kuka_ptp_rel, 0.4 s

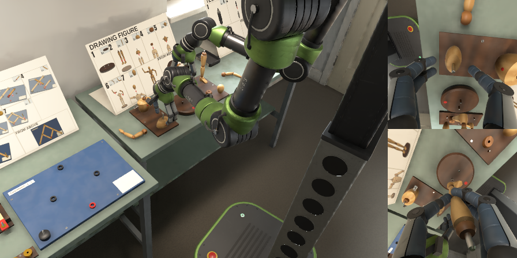R joints -10 4 97 16 -65 155, 536 -109 153, -2 0 -100, -84 -55 2, 1, tips 0 -9 143, 12 6 144, -12 13 145. L joints -26 5 80 -13 -47 -159, 520 30 61, -1 0 -100, 98 -18 -1, 58, tips 0 38 145, 12 -37 147, -12 -37 147. Torso joints 740. Base. Camera -132 820 990, 39 -60 -70, -81 -59 6

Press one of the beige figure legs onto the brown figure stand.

R: PTP_REL {A1 -2.67, A2 3.01, A3 -6.94, A4 -7.18, A5 0.28, A6 4.96}
R: GRIP(0.0)
R: SET_thumb({thumb_x 0.0, thumb_y -1.3, thumb_z 0.0})
R: SET_index({index_x 0.0, index_y -0.9, index_z -0.6})
R: SET_middle({middle_x 0.0, middle_y -1.7, middle_z -0.7})
L: GRIP(58.9)
